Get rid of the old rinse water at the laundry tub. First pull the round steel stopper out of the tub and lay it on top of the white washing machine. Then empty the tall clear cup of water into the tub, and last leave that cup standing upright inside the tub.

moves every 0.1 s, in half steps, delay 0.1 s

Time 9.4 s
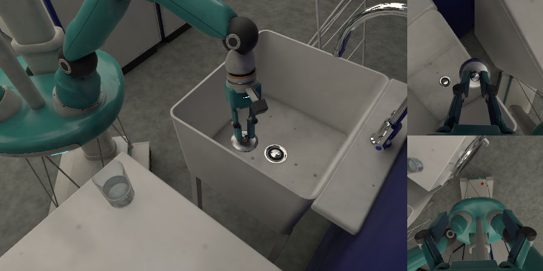C552 R365587352500600500401500490096e316562394 L516644361506595470402501482019e454575418

L423488418498538501500
L421496419498536501500
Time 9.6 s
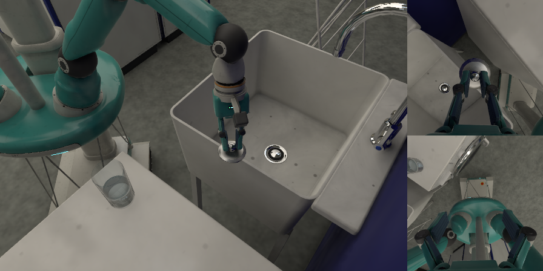C552 R365587352500600500401500490096e316562394 L509643354503595470400501493019e453574417

L421504419498534501500
L421510419498534501500
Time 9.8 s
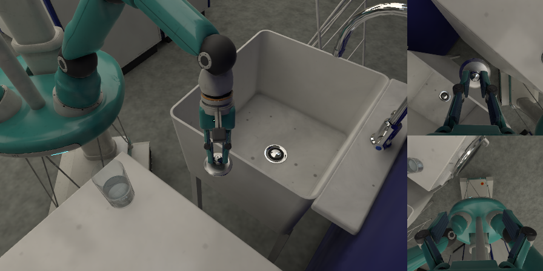C552 R365587352500600500401500490096e316562394 L499644343498595470400501509019e451574412

L422516421498534501500
L425524421500534500500
